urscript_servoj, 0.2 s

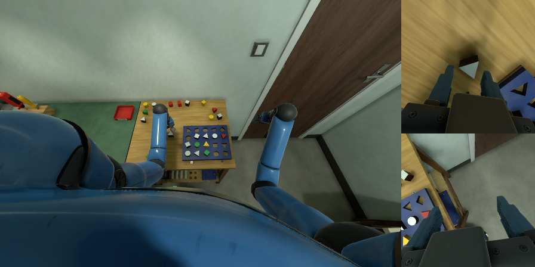R joints 0 17 113 0 -104 0, 586 -215 1030, 43 0 -90, 0 -100 0, 94. L joints 18 12 89 0 -101 29, 492 347 845, 0 0 -100, 73 -69 0, 48. Torso joints 728. Base. Camera 95 17 1636, 48 13 -87, 25 -97 0
servoj([-0.0051, 0.2982, 1.9695, -0.0070, -1.8192, 0.0028]) # right
rq_move(0) # right
servoj([0.3093, 0.2145, 1.5472, 0.0022, -1.7625, 0.5025]) # left
rq_move(125) # left
set_torso([0.728])
set_base([0.000, 0.000, 0.0000])

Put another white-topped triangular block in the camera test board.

servoj([0.3077, 0.2117, 1.5501, -0.0004, -1.7581, 0.5060]) # left
set_base([0.000, 0.000, 0.0001])
